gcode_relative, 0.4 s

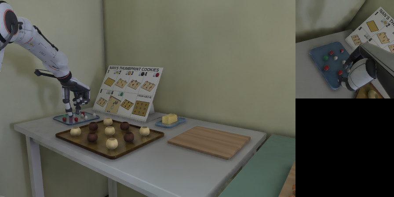R 647 385 54, 0 0 -100, 96 28 0, 16, tips 21 40 176, 21 92 178, 9 62 105, -14 57 94, -30 55 85. Base. Camera -85 -568 343, 81 56 -19, 57 -82 -1

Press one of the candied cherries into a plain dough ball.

G91 G1 X9.4 Y1.1 Z-22.1 A0.0 B0.0 C0.0 S11.0
M100 (thumb) -0.1 4.2 0.0
M100 (index) 0.4 -4.9 0.0
